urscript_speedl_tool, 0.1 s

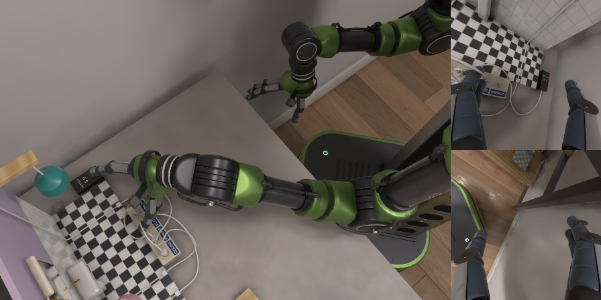R 118 1007 548, -46 88 -8, -85 -41 32, 126, tips 0 -75 146, 12 74 147, -12 74 147. L -226 803 229, -68 72 -17, -65 -47 60, 126, tips 0 75 145, 12 -74 146, -12 -75 146. Camera 1684, -2 92 38, 100 2 0

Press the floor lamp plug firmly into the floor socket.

speedl(in_tool([0.000, 0.000, 0.000, 0.00, 0.00, 0.00]), a=5) # right
rq_move(0) # right
set_thumb([0.000, 0.000, 0.000]) # right
set_index([0.000, 0.000, 0.000]) # right
set_middle([0.000, 0.000, 0.000]) # right
speedl(in_tool([-0.010, 0.003, 0.020, 0.00, 0.00, 0.00]), a=5) # left
rq_move(0) # left
set_thumb([0.000, 0.000, 0.000]) # left
set_index([0.000, 0.000, 0.000]) # left
set_middle([0.000, 0.000, 0.000]) # left
